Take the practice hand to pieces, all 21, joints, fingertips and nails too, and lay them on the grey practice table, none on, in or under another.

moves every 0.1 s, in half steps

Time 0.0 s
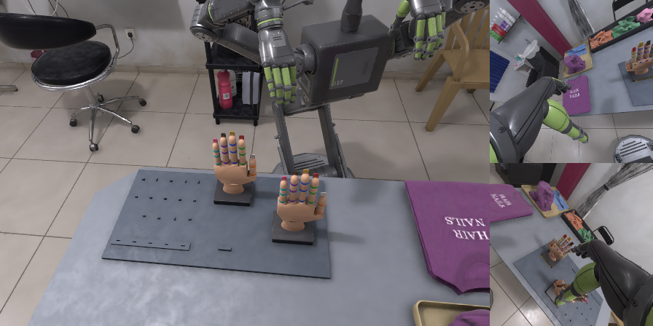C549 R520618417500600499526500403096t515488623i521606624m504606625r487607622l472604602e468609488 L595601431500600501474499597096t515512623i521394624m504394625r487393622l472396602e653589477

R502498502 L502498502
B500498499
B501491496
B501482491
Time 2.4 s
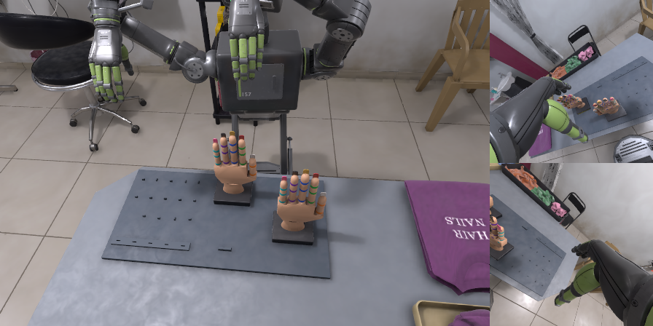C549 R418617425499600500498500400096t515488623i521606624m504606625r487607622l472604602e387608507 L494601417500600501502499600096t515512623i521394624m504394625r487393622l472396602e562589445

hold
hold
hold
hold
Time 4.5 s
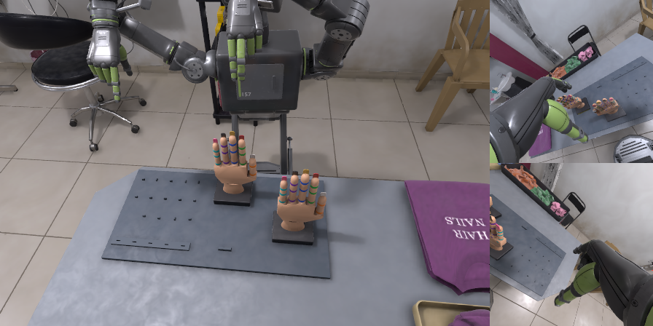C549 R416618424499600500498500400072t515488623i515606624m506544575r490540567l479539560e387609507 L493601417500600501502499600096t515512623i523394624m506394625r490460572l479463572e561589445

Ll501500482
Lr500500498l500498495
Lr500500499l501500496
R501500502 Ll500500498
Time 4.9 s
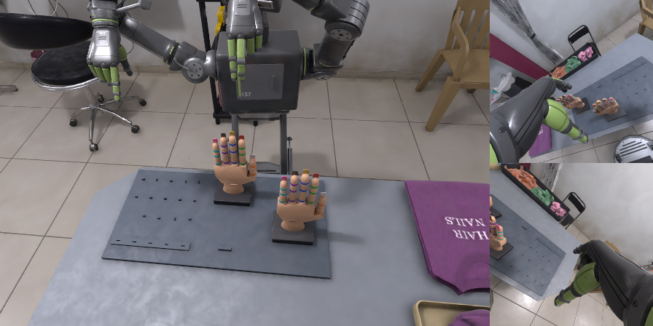C549 R416618425499600500498500400072t515488623i515606624m506544575r490540567l479539560e387609507 L493601417500600501502499600096t515512623i523394624m506394625r490460566l479461561e561589445

R496504506499502498500 Ll500500498
R489508511501506497500 Ll500500499
R484512513500508496500e491520515
R479516517500510496500e490524517
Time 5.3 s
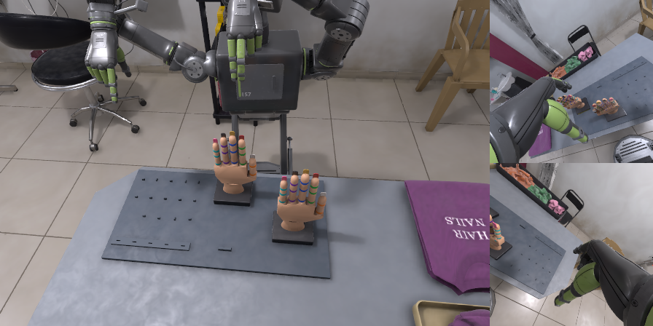C549 R413620427502600499493500400072t515488623i515606624m506544575r490540567l479539560e385612508 L493601417500600501502499600096t515512623i523394624m506394625r490460566l478461560e561589445

R478520520502510495500e485532517
R479526522501510493500e483540516
R481532521501510491500e483544516
R482536518502510490500e481550512
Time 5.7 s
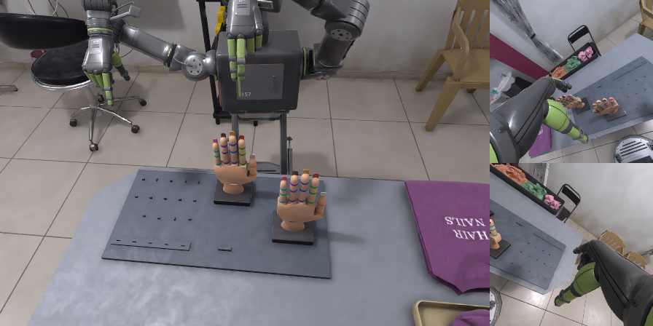C549 R408626431508600500485501401072t515488623i515606624m506544575r490540567l479539560e382620512 L493601417500600501502499600096t515512623i523394624m506394625r490460566l479461560e561589445

R485540517505510491500e481552506
R493542514503508492500e482554499
R500542511503506492500e482556494
R509544505503504492500e484556487
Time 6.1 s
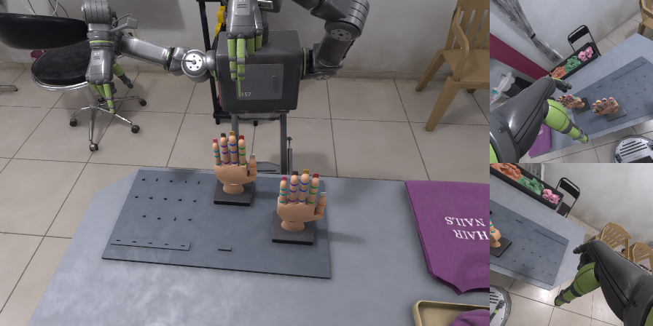C549 R406636435516599501480504402072t515488623i515606624m506544575r490540567l479539560e378632512 L493601417500600501502499600096t515512623i523394624m506394625r490460566l479461560e561589445

R515542500504502494500e485554478
R523538497503500497500e487548469
R530534494504498498500e488544462
R536528492503496501500e489536459 L502500499
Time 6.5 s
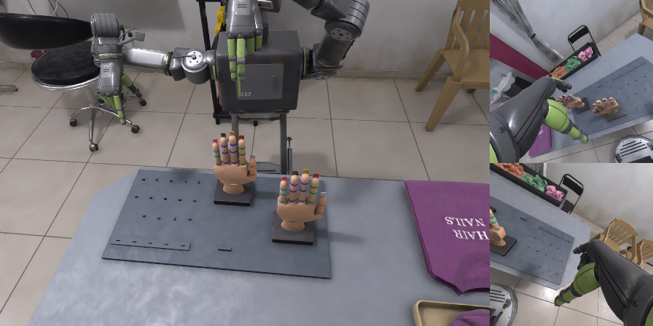C549 R411645434519598503480507402072t515488623i515606624m506544575r490540567l479539560e375642506 L493601417500600501502499600096t515512623i523394624m506394625r490460566l479461560e561589445

R538524488502494504500e492528456
R539518490500494506500e496518454
R539514490499494509500e499512455
R537508491498496510500e501508456
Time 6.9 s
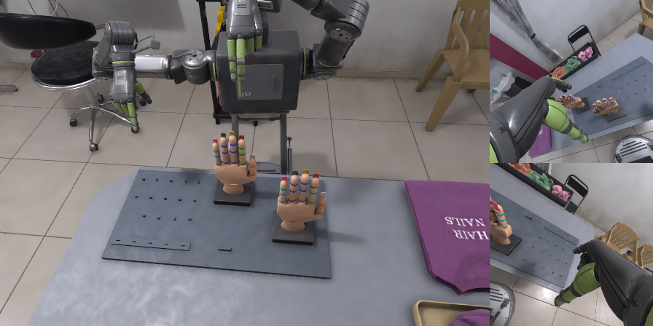C549 R419649432514599504484506401072t515488623i515606624m506544575r490540567l479539560e374647496 L493601417500600501502499600096t515512623i523394624m506394625r490460566l479461560e561589445

R536506494498496512500e501498461 Le497500499
R534504494498496512500e503494466
R531500496496496512500e505490470
R527498497496496510500e505490474
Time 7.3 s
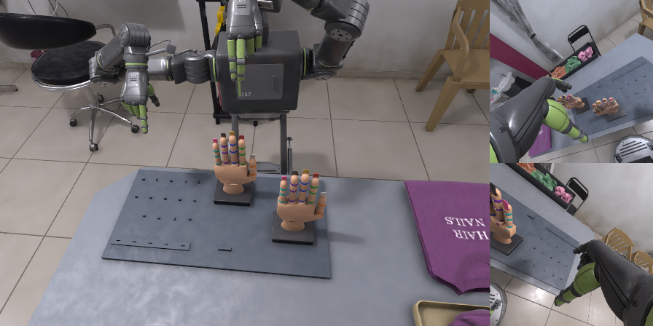C549 R425650430506600502486503401072t515488623i515606624m506544575r490540567l479539560e375646487 L493601417500600501502499600096t515512623i523394624m506394625r490460566l479461560e561589444

R521496498496498510500e503490481
R517498499497498508500
R513498501498498505500
R509498501
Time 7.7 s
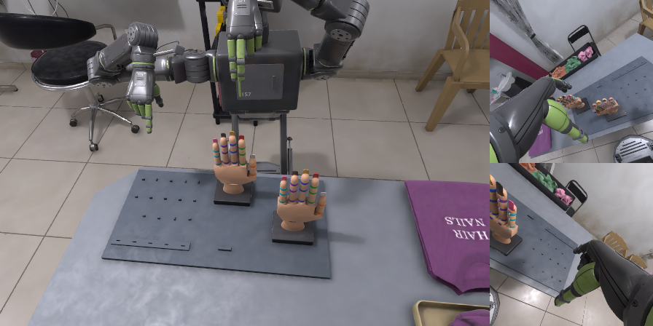C549 R427650430501600500487500401072t515488623i515606624m506544575r490540567l479539560e375644484 L493601417500600501502499600096t515512623i523394624m506394625r490460566l479461560e561589444

R506496500499500503500
hold
R503498501
hold
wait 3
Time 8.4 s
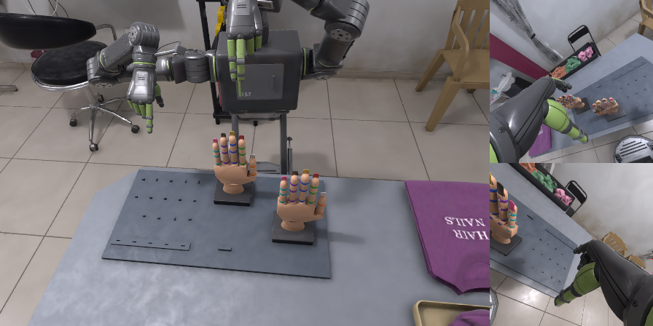C549 R428650430500600500487500401072t515488623i515606624m506544575r490540567l479539560e376644482 L493601417500600501502499600096t515512623i523394624m506394625r490460566l479461560e561589444

R503496501
hold
R505496502
hold
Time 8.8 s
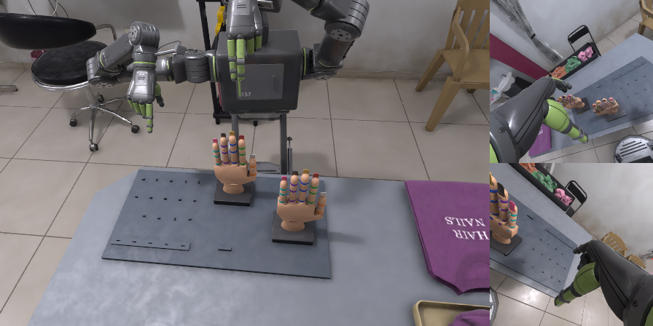C549 R428650430500600500487500401072t515488623i515606624m506544575r490540567l479539560e376644482 L493601417500600501502499600096t515512623i523394624m506394625r490460566l479461560e561589444

R503498501
R506496500t500506502i500494502 L507500501t500494501i500509501m500507500
R523490497t500512501i500489501 L519512503501500508500t500488501i500515501m500512500e534502499
R545480494i500488501 L536528504501502517500t500486501i501513500m500512500e570510491
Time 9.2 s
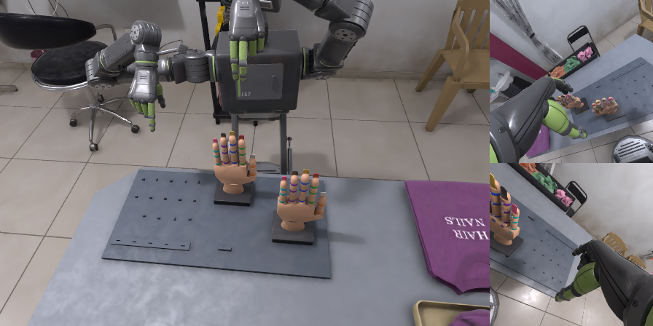C549 R431649429500600500487500401058t515497625i515596626m506544575r490540567l479539560e376643479 L494603417496600501503499600083t515503624i523407626m506403625r490460566l479461560e564589444

R571470488t500511500i500489500e530456425 L562544503503502527500t500487500i501511500m500512500e601536473
R591464484t500511500i500488500e541432422 L578558505503502533500t500487500i500512500m500512500
R602460484t500512500i500488500e551416429 L584566504503502538500t500489500i500506500m500512500
R604458485t500512500i500489500e561406442 L583568507503502540500t500495500i500505500m500505500
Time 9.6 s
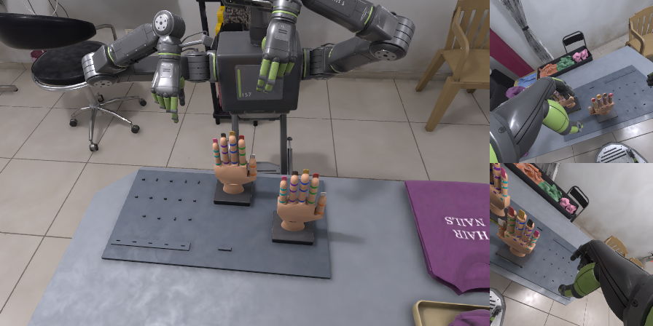C549 R450641426500600500487500401037t515510625i515581625m506544575r490540567l479539560e385630462 L510616418471596502504499600055t515488624i524418625m506418625r490460566l479461560e590601439

R602460484t500510500i500488500e566402460 L581568508505504537500t500496500m500504500
R601464478t500510500i500488500e570402471 L577568509505504537500t500493500i500505500m500503500r500499499l500500499
R598472464t500509500i500495500e576410479 L570568508503502538500t500501500i500501500m500501500r500499500l501500500
R592482451498500501500t500499500i500498500e575432473 L562570503503502540500t500490499i499506500m500506499r500500499l500500499
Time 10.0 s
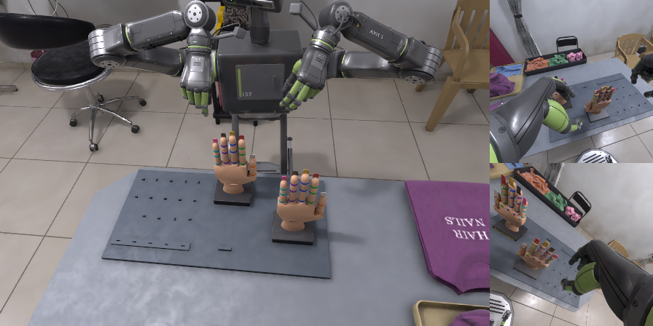C549 R471634419500600501487501401020t515522625i516570626m506544574r490540567l479539560e400609455 L524630419445584505506498600049t515485624i524422625m506420625r490459566l479461559e617623443

R578496437t501507498i501489497m500500498r500500498l500500498e570464460 L551570498503504540500t500502500i500499500m501500500r500500501l500500501
R560508430t500504500i500498500m500500499r500500499l500500499e557488455 L544570497503504538500
R538514439t501512498i501491498m500500499r500500499l500500499e539502464 L533572495503502538500
R520512459t499501501i499504501m500500501r500500501l500500501 L523570493503502540500t500502500m500499500
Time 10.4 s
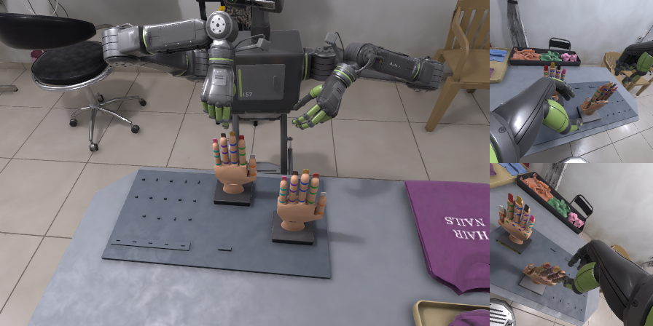C549 R483636405499600501487500401009t516529623i516563624m506543573r490540565l479539559e413604447 L532646418424564508509498600050t515485624i524421625m507421625r490460566l478461560e635644462

R506506482 L513570495503502540500
Rt499496501 L508570492501502539500
R496498502 L500572489501502539500
L495574483503502538500
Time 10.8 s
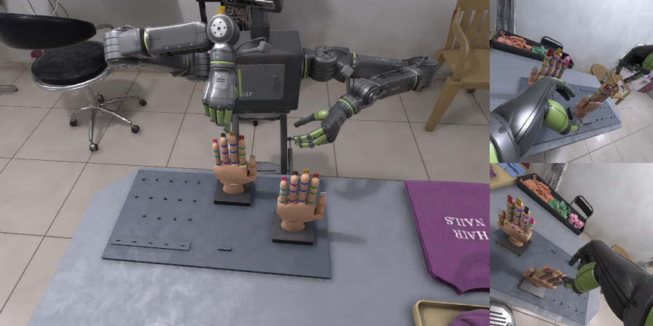C549 R484636404500600500487500401015t515526625i515568625m506544574r490540566l479539560e414605446 L533660416409540511511499599050t515486624i524421625m507420625r490460566l478461560e641652478

L485574480502502536500
L479572476503502533500
L472562475502500525500
L470546474502500514500
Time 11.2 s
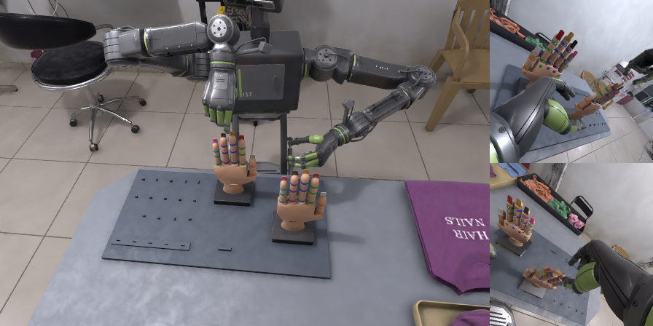C549 R484637404500600500487500401015t515525624i515568625m506544574r490540566l479539560e414605446 L528674411403519512513500599050t515486624i524421625m507420625r490460566l478461560e639660474

L465534478501500508500e482558462
L465530478500500506500e476570469
L458536472500498504500e465584467
L441540462e447598455
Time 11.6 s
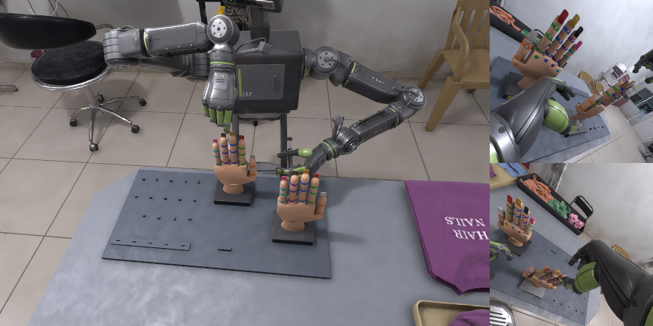C549 R484637404500600500487500401015t515525624i515568625m506544574r490540566l479539560e414605446 L519682405402514513513500599050t515486624i524421625m507420625r490460566l478461560e634674466

L437538459e440590455
L448530468
L469516483
L487504495
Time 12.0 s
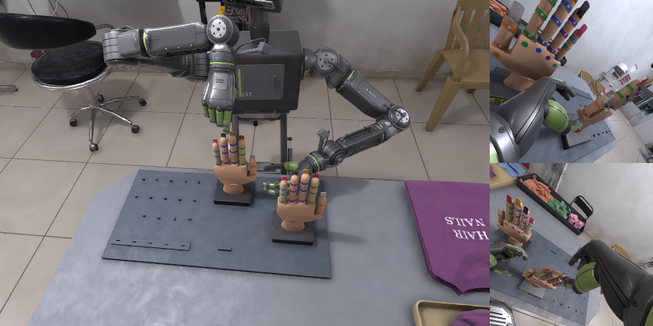C549 R484637403500600500487500401015t515525624i515568625m506544574r490540566l479539560e414605446 L510687399402514513513500599050t515486624i524421625m507420625r490460566l478461560e623688459

hold
hold
L501498502
hold
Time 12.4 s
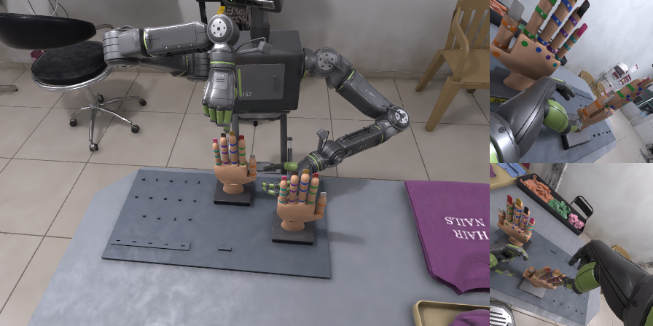C549 R484637404500600500488500401015t515525624i515568625m506544574r490540566l479539560e414605446 L510688399402515512512500599050t515486624i524421625m507420625r490460566l478461560e623688458

hold
R497498503 L499496503
hold
R497498503
hold
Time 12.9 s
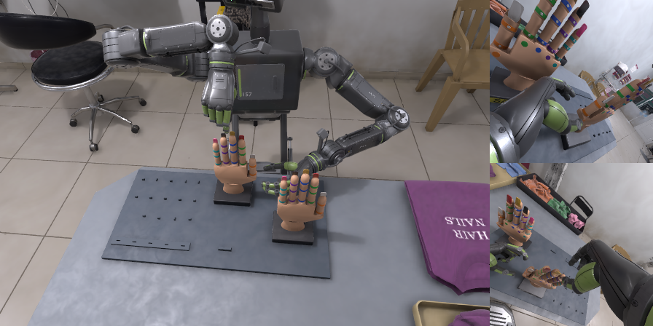C549 R483637404500600500487500401015t515525624i515568625m506544574r490540566l479539560e414605446 L510687399402515512512500599050t515486624i524421625m507420625r490460566l478461560e623688459

hold
R509502505500498500500t500506500i500496500 L490506513
R518508508 L481514521
R516518506t500506500i500496500 L472514520500498500500
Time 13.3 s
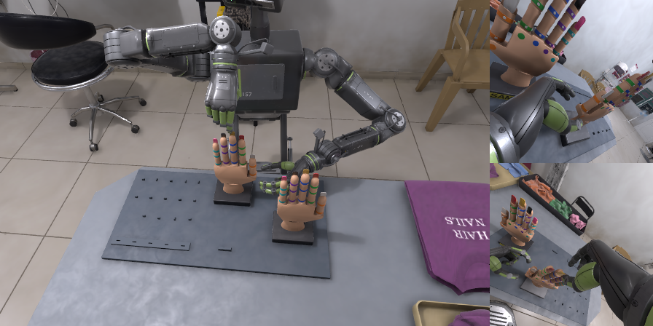C549 R486638404500600500488500401009t515530625i516565625m506543574r490540566l479539560e415605445 L507689402402515512512500599050t515486624i524421625m507420625r490460566l478461560e621692460

R503526503t500505500i500495500 L465510515
R499528503t500505500 L459508511
R497522503t500505500i500495500 L457504507
R499510503t500505500i500495500 L459504506
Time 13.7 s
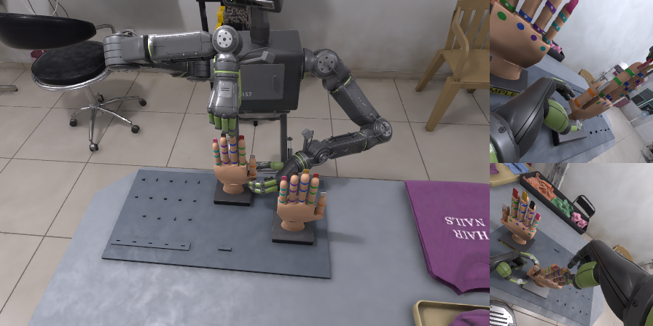C549 R486644404500600500488500401000t515536625i516559626m506543574r490540566l479539560e415606444 L499691403402515511511500599050t515486624i524421625m507420625r490460566l478461560e613702460

Rt500505500i501495500 L462504507
Rt500505500i501495500 L464504506
R499498503t500505500i501495500 L468502507
Rt500502500i500496500 L482500503
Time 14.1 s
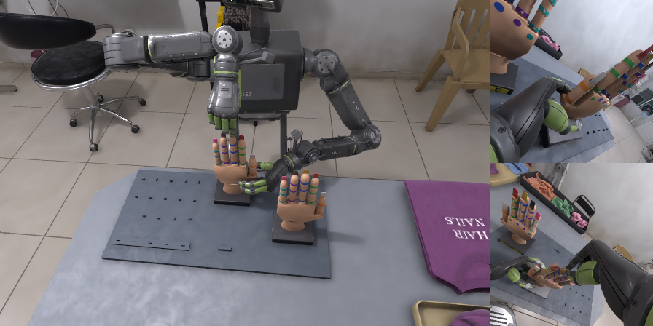C549 R486644404500600500488500401000t515540625i516555626m506543574r490540566l479539560e415607443 L492692404402515511511500599050t515486624i524421625m507420625r490460566l478461560e605709459

Rt500506498i500495498r500500499l500500499
Rt501510496i501492496m500500497r500500497l500500497 L499498503
Rt501513495i502489495l501500497
Rm500500497r500500497
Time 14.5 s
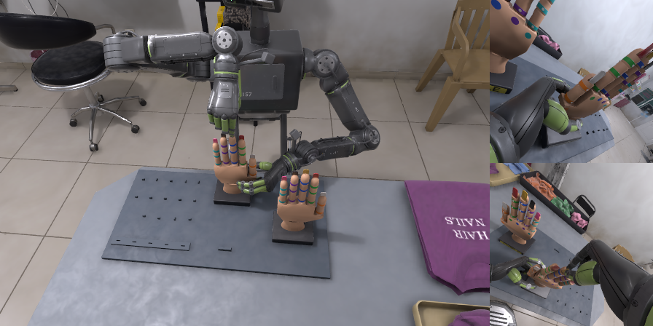C549 R486644404500600500488500401000t515542624i516554625m506544571r490540563l479539557e415607443 L491692404402515511511500599050t515486624i524421625m507420625r490460566l478461560e604709459

Rm500500497r500500497l501501498 L501498502
Rm500500497l500500498
Rm500500497r500500497l500500498
R501492502m500500497r500500497l500500498
R501486502
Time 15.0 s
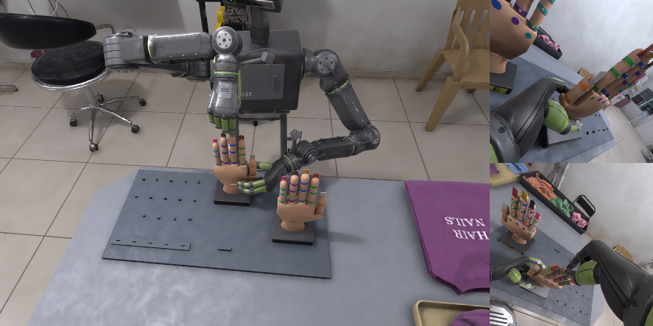C549 R486644404500600500488500401000t515542624i516554625m506544567r491540560l479540554e415607443 L492692404402515511511500599050t515486624i524421625m507420625r490460566l478461560e604709459

R501476502m500500497r500501498l500501498
R500472504
R499468503
R501468502m500501498r499501499l500501499
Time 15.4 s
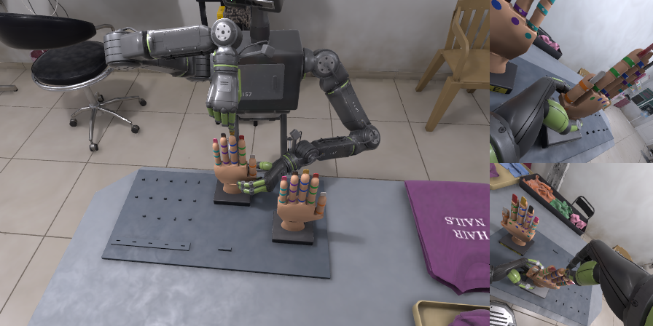C549 R486638404500600500488500401000t515542624i516554625m506544565r491541558l479541552e416605444 L492692404402515511511500599050t515486624i524421625m507420625r490460566l478461560e604709459

R501478502
hold
Rr500501499l500500499
hold
R496498502 Lt500494500i500506500m500506500
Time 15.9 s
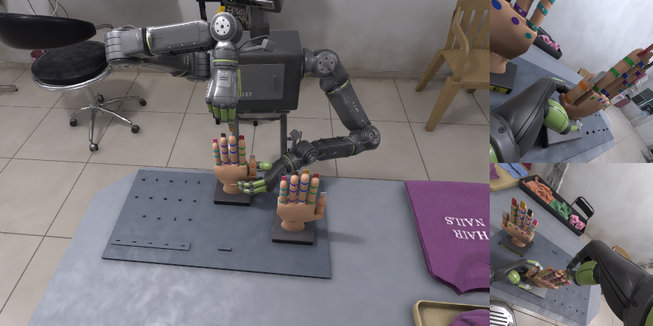C549 R486636404500600500488500401000t515542624i516554625m506545563r490542556l478542551e416604445 L492692404402515511511500599050t515486624i524421625m507420625r490460566l478461560e604709459

R480496499502502499500 Lt500488500i500512500m500512500
R460494497504504498500 Lt500488500i500512500m500512500
R432492493508508499500 Lt500489500i500512500m500512500
R411492489510512498500e447520529 Lt500494500i500501500m500501500
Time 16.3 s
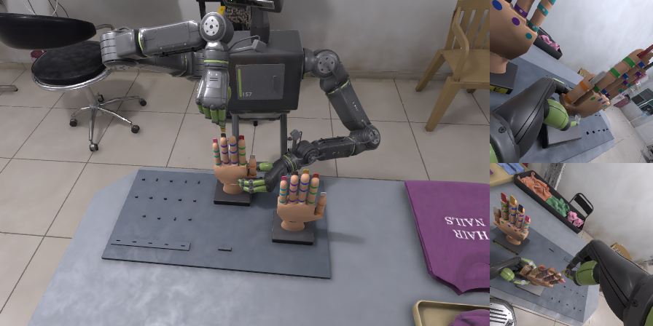C549 R478635403500600503485503401000t515542624i516554625m506545563r490542556l478541551e411606447 L492692404402515511511500599026t515473624i524432626m507432626r490460566l478461560e604709459

R398494488510514498500e443524534 Lt500500499i499502499m500501499r500500499l500500499
R393498488512514497500e445530534 Lt501495498i499503498m499503498r500500497l501500497
R395508487512514497500 Lt501493497i499506498m499505497
R396522485512516497500 Lr500500497l501499497
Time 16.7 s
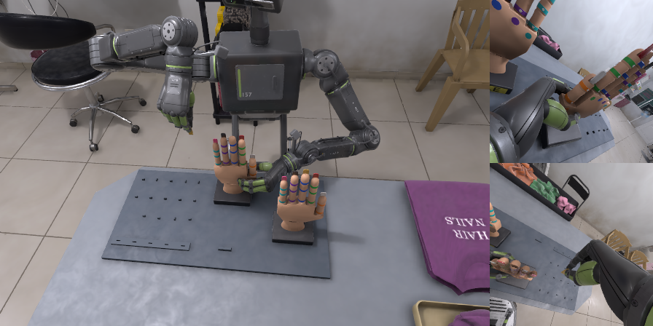C549 R455635400504599512476512404000t515542624i516554625m506545563r490542556l478541551e399613454 L492692404402515511511500599024t515472624i524432625m506432625r490460564l479461558e604709459

R401536487514516496500 Lt500493498i499508498m500507498r500500497l501500497
R407548489513516495500 Li499507499l500500498
R411558489513516495500 Lr500500497l500500498
R416564490513516495500 Ll500500498
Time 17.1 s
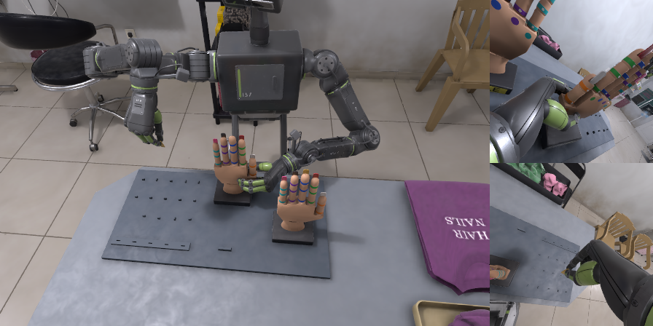C549 R435646398510597521465523409000t515542624i516554625m506545563r490542556l478542551e389623459 L491692404402515511511500599024t515472623i523433625m506433625r491460561l479460555e604709459

R420566490510516494500 Lr499500497l500499498
R420568490510516494500e473536529
R420570490513516495500
R420568490512516493500 Lr500499498l500499498
